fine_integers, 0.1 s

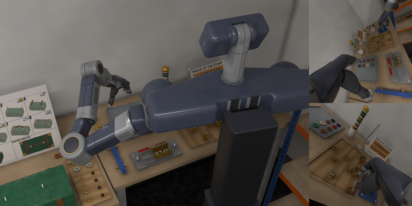R 400 -172 908, 1 0 -100, 98 17 1, 10, tips 15 29 124, 16 65 126, 6 44 74, -10 40 66, -21 39 59. L 403 300 1106, 0 0 -100, -63 78 0, 96, tips 15 12 123, 21 -106 124, 4 -106 125, -13 -107 122, -28 -104 102. Base. Camera -804 438 2147, 73 -17 -66, -23 -97 0
39958,-17166,90808,20180,24033,127,1002,1527,2922,12419,1552,6469,12561,582,4379,7437,-962,4047,6632,-2105,3902,5934,40308,30027,110602,10400,-29594,-8,9600,1502,1200,12308,2110,-10566,12423,399,-10620,12530,-1255,-10690,12154,-2815,-10437,10222,0,0,0

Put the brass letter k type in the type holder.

38366,-19739,88572,20327,23995,20,1020,1548,2946,12424,1546,6381,12537,570,4390,7458,-965,4052,6632,-2082,3895,5937,40322,30034,110600,10398,-29589,-10,9600,1503,1198,12309,2111,-10566,12424,399,-10619,12530,-1256,-10691,12154,-2816,-10436,10223,1,7,-1
